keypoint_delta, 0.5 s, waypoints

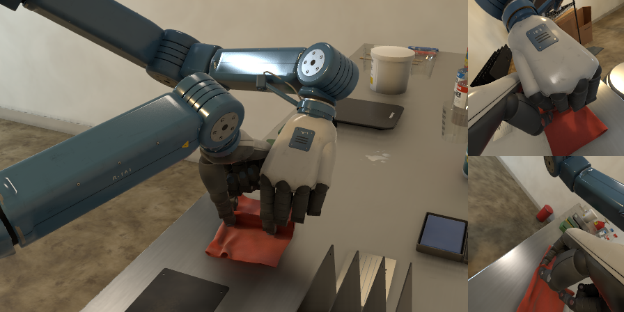R -7 512 800, 12 99 -3, 20 0 98, 0, tips 23 57 172, 25 78 174, 9 62 94, -14 58 84, -30 57 75. L 68 513 771, -10 99 5, 36 -1 93, 0, tips 22 -56 172, 24 -78 174, 9 -62 92, -14 -60 82, -31 -58 75. Camera 530, 0 44 90, 100 1 0

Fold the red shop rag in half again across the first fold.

R500504501500500499500500499t503527489i504474488m500501496r499502496l500501497 L499505500t503472489i505527489m500498497r499499498l500499498
